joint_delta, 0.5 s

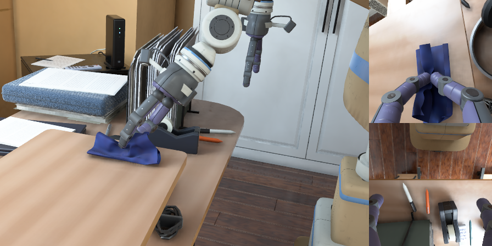R joints 121 4 -105 104 -70 25 101, 339 -72 951, 0 0 -100, 0 100 0, 126, tips 0 -74 146, 0 74 147. L joints 120 31 -130 118 -78 -25 -104, 469 378 922, 50 41 -76, -1 -88 -47, 0, tips 0 8 147, 0 -7 148. Torso joints 451. Camera 193 1032 1222, 25 -90 -35, -95 -29 7

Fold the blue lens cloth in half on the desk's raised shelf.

R500500500501500500501500 L544579524512527540450501t500494498i500509496
